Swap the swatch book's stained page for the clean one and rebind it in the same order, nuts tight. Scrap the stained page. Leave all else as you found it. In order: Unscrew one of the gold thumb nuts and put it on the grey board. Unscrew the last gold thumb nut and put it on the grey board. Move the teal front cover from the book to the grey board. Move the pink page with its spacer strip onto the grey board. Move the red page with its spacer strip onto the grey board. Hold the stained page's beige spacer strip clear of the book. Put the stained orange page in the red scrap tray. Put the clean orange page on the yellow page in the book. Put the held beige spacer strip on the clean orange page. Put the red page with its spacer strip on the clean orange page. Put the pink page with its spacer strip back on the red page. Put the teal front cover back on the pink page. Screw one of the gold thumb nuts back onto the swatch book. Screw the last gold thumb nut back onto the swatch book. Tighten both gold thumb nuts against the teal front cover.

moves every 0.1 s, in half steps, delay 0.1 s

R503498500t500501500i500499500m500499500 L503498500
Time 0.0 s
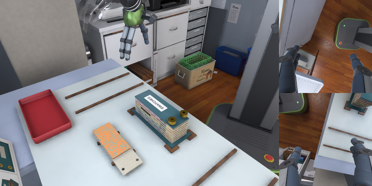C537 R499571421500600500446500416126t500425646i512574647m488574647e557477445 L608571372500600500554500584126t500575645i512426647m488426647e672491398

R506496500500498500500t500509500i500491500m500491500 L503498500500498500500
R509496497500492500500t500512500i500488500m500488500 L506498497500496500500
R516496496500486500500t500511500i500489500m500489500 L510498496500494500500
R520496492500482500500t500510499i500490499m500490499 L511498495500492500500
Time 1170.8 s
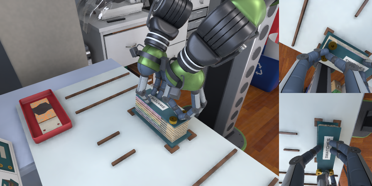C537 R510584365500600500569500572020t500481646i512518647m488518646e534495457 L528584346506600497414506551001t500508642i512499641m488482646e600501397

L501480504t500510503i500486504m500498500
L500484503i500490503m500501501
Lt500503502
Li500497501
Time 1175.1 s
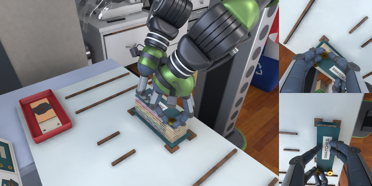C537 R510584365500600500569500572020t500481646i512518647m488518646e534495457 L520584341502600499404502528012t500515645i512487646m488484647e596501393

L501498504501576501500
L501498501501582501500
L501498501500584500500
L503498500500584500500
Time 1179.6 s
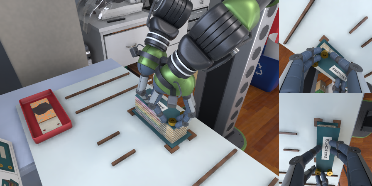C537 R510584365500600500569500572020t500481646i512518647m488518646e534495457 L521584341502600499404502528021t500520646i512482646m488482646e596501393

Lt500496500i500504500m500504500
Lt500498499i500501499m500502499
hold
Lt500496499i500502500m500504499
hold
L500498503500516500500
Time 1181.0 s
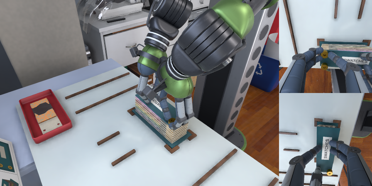C537 R510584365500600500569500572020t500481646i512518647m488518646e534495457 L521585342501600498453502588011t500515646i512486647m488486647e588499385

L503498500500586500500
L503498500500586500500
L503498500500586497500
L503498500500584497500i500502499m500501500
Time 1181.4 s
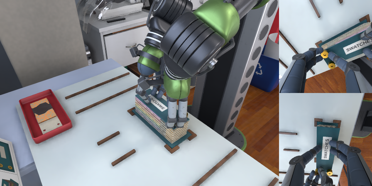C537 R510584365500600500569500572020t500481646i512518647m488518646e534495457 L521585342499600498503502600011t500515646i512486647m488487646e581496380

L501498499499584499500
L500498500500568500500
L500496500500542500500
hold
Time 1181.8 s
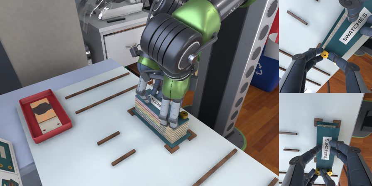C537 R510584365500600500569500572020t500481646i512518647m488518646e534495457 L521585342498600499548502588011t500515646i512486647m488487647e576494378

hold
hold
L500494500499500499500t500497499m500500499
L500492500499494499500t500499500i500501500m500500499
L500492500500466500500t500501500i500499500m500499500
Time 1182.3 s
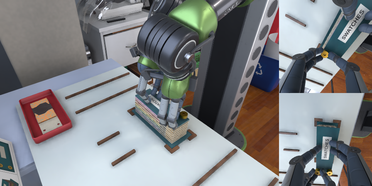C537 R510584365500600500569500572020t500481646i512518647m488518646e534495457 L521584342499600499551502586012t500515646i512486647m488487647e575494377

L501494501500434500500t500502499i500497500m500498500
L500498503500412500500t500503499i500496500m500496500
L499498504500404500500t500503499i500495500m500495500
L499500504500402500500t500503500i500497500
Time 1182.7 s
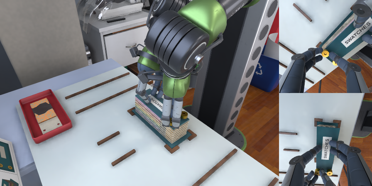C537 R510584365500600500569500572020t500481646i512518647m488518646e534495457 L521584341500600498522502598016t500518646i512484647m488485646e578495378

L500498503499402501500
L500498503499400501500
L500498503499400501500t500499500
L500498503501402501500t500499500
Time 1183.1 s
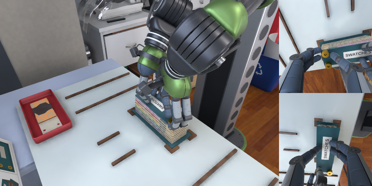C537 R510584365500600500569500572020t500481646i512518647m488518646e534495457 L521584341501600498462502592022t500521645i512481647m488481646e585498383

L500500503501402501500
L500500503499402501500
L500502503499408501500
L500502503499436501500
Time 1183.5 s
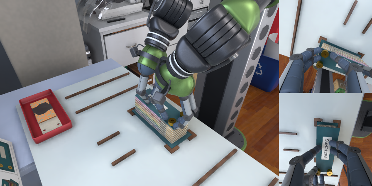C537 R510584365500600500569500572020t500481646i512518647m488518646e534495457 L521584341502600500416502553022t500520645i512481647m488481646e593500390

L501504501499468501500
hold
hold
hold
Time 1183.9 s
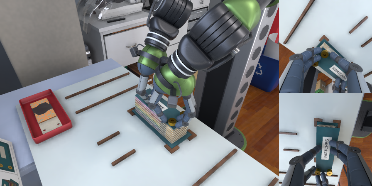C537 R510584365500600500569500572020t500481646i512518647m488518646e534495457 L521584341502600500404502527022t500520645i512481647m488481646e596501393

L500498503
hold
Lt500496500i500504500m500503500
Lt500495500i500505500m500504500
Lt500495500i500505500m500504500
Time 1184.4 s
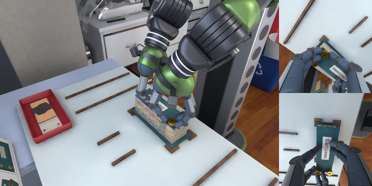C537 R510584365500600500569500572020t500481646i512518647m488518646e534495457 L521585341502600499404502528018t500518645i512483647m488482646e596501393

Lt500496500i500504500m500504500
Lt500499499i500501499m500501500
Lt500497499i500502499
Lm500501499
Lt500496499i500503499m500502499
L501498501500504500500
L503498503500528500500
L503498503500556500500
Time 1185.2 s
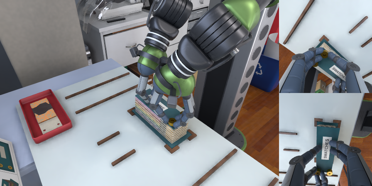C537 R510584365500600500569500572020t500481646i512518647m488518646e534495457 L521585341502600499404502528012t500515645i512486646m488485646e596501393

L503498503500576500500
L501498501500584500500
L503498503500584500500
L503498503500586500500
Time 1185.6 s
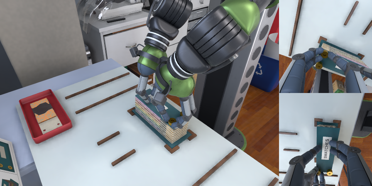C537 R510584365500600500569500572020t500481646i512518647m488518646e534495457 L521585341501600498423502563012t500515645i512486646m488486646e592500389

L503498503501586499500
L501498501501586499500
L501498501501584499500
L503498500500584500500
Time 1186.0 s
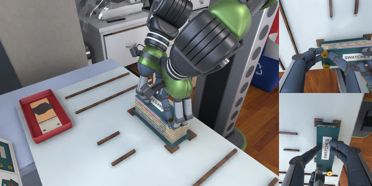C537 R510584365500600500569500572020t500481646i512518647m488518646e534495457 L521585342500600498465502594012t500515646i512486646m488486646e585498383

L503498500499584499500
L504498501499584499500
L503498500499584499500
L503498500501580499500
